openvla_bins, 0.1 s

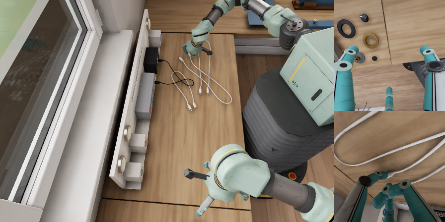R 139 -333 1305, -10 16 98, -84 52 -17, 22, tips 0 -13 147, -18 -10 95, -21 12 146. L 149 238 666, 4 51 86, -29 -82 50, 142, tips 0 82 147, 71 -41 147, -71 -41 147. Base. Camera 1690, -4 -51 -86

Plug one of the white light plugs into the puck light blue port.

128 129 128 128 128 128 40 128 128 128 128 128 128 128 128 128 128 128 128 128 128 128 255 128 128 128 128 128 128 128 128 128 128 128 128
